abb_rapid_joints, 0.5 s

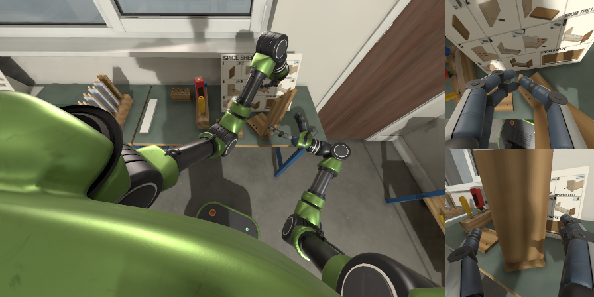R joints 8 10 98 91 -100 20, 601 -66 162, 62 78 -5, 78 -62 1, 126, tips 0 -75 145, 12 74 147, -12 74 147. L joints -14 44 93 16 -105 114, 714 80 235, 38 29 -88, 21 -95 -22, 2, tips 0 8 145, 12 -15 146, -12 -8 147. Torso joints 462. Base. Camera 94 25 709, 43 19 -88, 40 -92 0
T_ROB_R: MoveAbsJ [8.3,10.2,98.3,91.0,-100.3,19.6], vmax, fine, tool0;
T_ROB_R: g_MoveTo 126.1;
T_ROB_R: Set_thumb [0.0,-74.8,145.4];
T_ROB_R: Set_index [11.5,73.6,146.7];
T_ROB_R: Set_middle [-11.5,74.3,146.6];
T_ROB_L: MoveAbsJ [-14.5,44.3,93.2,16.3,-104.6,113.8], vmax, fine, tool0;
T_ROB_L: g_MoveTo 2.3;
T_ROB_L: Set_thumb [0.0,7.8,144.9];
T_ROB_L: Set_index [11.5,-15.1,145.7];
T_ROB_L: Set_middle [-11.5,-8.2,146.9];
Set_torso [461.8];
Set_base [0.0,0.0,0.0];

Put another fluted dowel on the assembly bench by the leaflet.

T_ROB_R: Set_thumb [0.0,-75.3,145.5];
T_ROB_R: Set_index [11.5,74.2,146.8];
T_ROB_R: Set_middle [-11.5,73.5,146.4];
T_ROB_L: MoveAbsJ [-10.7,35.4,86.8,26.5,-97.2,141.6], vmax, fine, tool0;
T_ROB_L: g_MoveTo 0.0;
T_ROB_L: Set_thumb [0.0,4.3,142.8];
T_ROB_L: Set_index [11.5,-15.4,145.8];
T_ROB_L: Set_middle [-11.5,-1.3,144.1];
Set_base [-0.1,-0.1,0.0];
